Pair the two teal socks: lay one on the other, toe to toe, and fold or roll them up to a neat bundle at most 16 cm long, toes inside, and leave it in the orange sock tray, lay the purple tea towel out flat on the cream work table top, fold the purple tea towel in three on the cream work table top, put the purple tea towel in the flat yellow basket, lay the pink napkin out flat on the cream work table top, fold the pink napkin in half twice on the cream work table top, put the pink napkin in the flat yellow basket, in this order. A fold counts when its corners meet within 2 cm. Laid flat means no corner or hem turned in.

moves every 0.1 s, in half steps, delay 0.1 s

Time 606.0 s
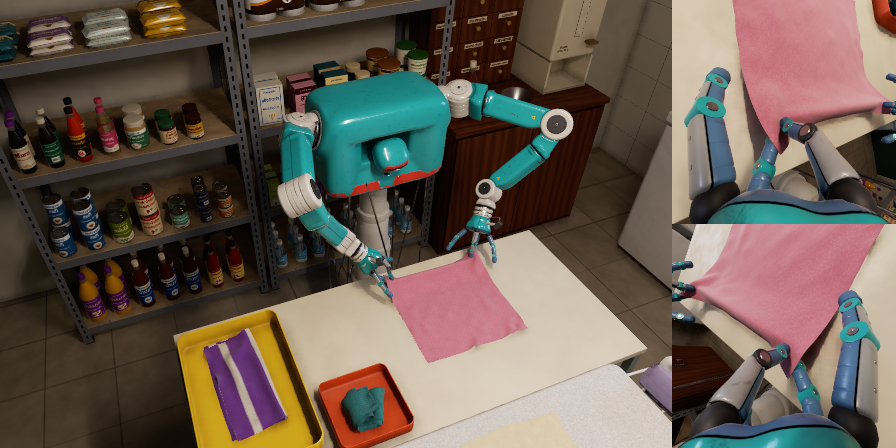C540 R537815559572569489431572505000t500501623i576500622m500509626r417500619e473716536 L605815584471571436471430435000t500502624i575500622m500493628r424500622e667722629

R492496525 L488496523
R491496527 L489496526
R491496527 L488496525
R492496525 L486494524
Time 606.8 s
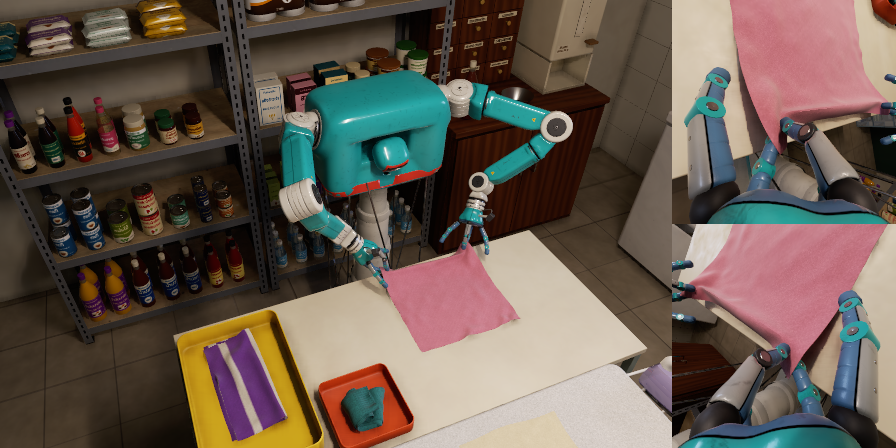C540 R534815568571569489431572505000t500501623i576500622m500509626r417500619e474720537 L601815593471571436471430435000t500502624i575500622m500493628r424500622e668726633

hold
hold
hold
hold
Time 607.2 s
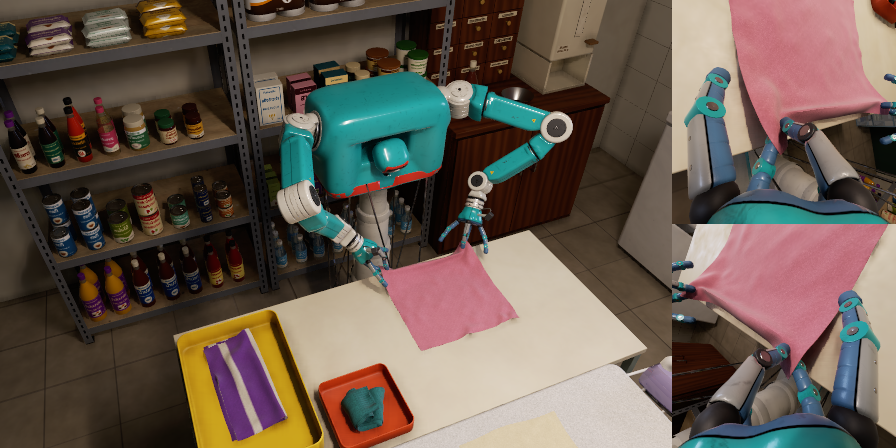C540 R534815569572569489431572505000t500501623i576500622m500509626r417500619e472721537 L600815594471571436471430435000t500502624i575500622m500493628r424500622e669727634

hold
L499498502
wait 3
R498498499 L501500498
R500502496 L502502496
R502506492 L504504493
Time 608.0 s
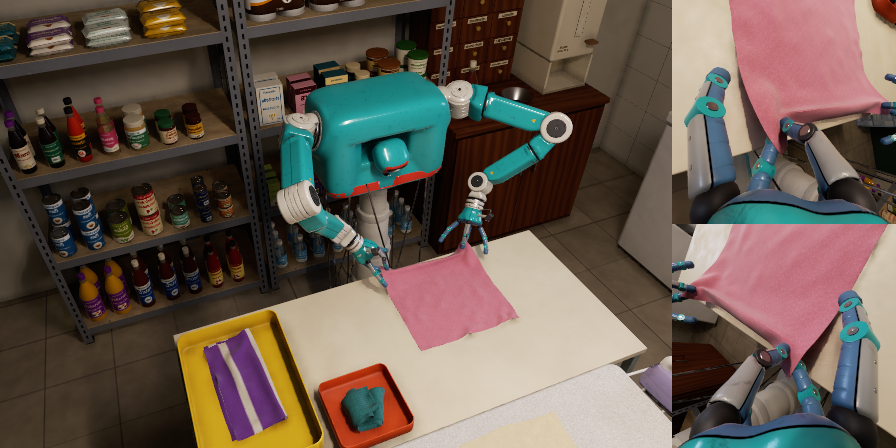C540 R534815569571569489431572505000t500501623i576500622m500509626r417500619e472721537 L600815594471571436471430435000t500502624i575500622m500493628r424500622e668727633

R503506490 L503506490
R502506492 L502510492
R499508493 L504510493
R501508494 L505510494
